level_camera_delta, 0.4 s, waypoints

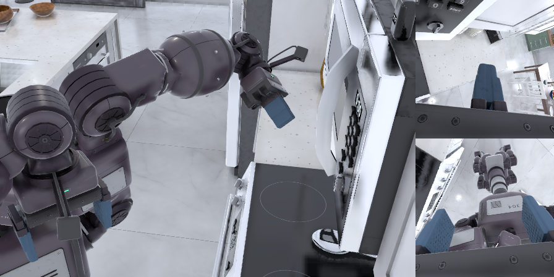R -192 450 446, 0 100 0, -82 0 -58, 94. L 151 469 772, 46 49 -74, -50 -55 -67, 0. Camera 2100, 0 56 83, 100 0 0

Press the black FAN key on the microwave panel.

R500500500 L525535513461461505501
